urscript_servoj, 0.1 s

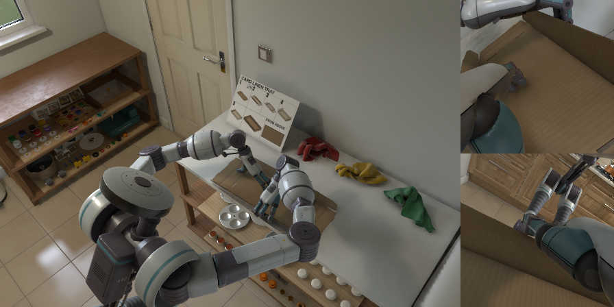R joints 120 30 -94 80 123 -107 -121, 689 -109 806, -10 1 -99, -99 9 10, 0, tips 83 118 99, 33 101 130, 7 105 137. L joints 98 36 -61 87 96 -75 -49, 779 77 797, 0 -1 -100, 2 100 -1, 119, tips 22 45 129, 30 -159 130, 5 -161 131. Torso joints 306. Base. Camera -144 -809 2293, 47 53 -71, 71 -70 -6
servoj([2.0917, 0.5159, -1.6428, 1.3992, 2.1434, -1.8625, -2.1077]) # right
rq_move(255) # right
set_thumb([0.083, 0.118, 0.099]) # right
set_index([0.033, 0.101, 0.130]) # right
set_middle([0.007, 0.105, 0.137]) # right
servoj([1.7154, 0.6349, -1.0599, 1.5217, 1.6747, -1.3126, -0.8583]) # left
rq_move(0) # left
set_thumb([0.022, 0.045, 0.129]) # left
set_index([0.030, -0.159, 0.130]) # left
set_middle([0.005, -0.161, 0.131]) # left
set_torso([0.306])
set_base([0.000, 0.000, 0.0000])

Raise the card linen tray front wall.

servoj([2.0903, 0.5111, -1.6434, 1.3874, 2.1448, -1.8680, -2.1133]) # right
set_thumb([0.084, 0.117, 0.099]) # right
set_index([0.033, 0.100, 0.129]) # right
set_middle([0.007, 0.104, 0.137]) # right
servoj([1.7162, 0.6237, -1.0802, 1.5053, 1.6505, -1.3214, -0.8525]) # left
set_thumb([0.021, 0.044, 0.131]) # left
set_middle([0.004, -0.156, 0.135]) # left
